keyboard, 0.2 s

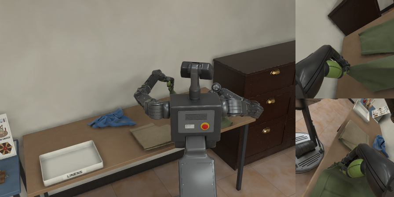R 334 1037 1711, 0 100 0, -93 0 -36, 0, tips 15 37 125, 22 52 126, 3 51 126, -13 47 122, -28 49 109. L 135 980 2081, 15 98 14, -72 20 -66, 0, tips 13 -38 125, 22 -50 126, 5 -51 126, -13 -47 122, -28 -49 109. Base. Camera 1166, -3 45 89, 100 6 0

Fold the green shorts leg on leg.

R> d18 r8 w8 e1 x1 L> d27 r14 w12 i1 q2 l1
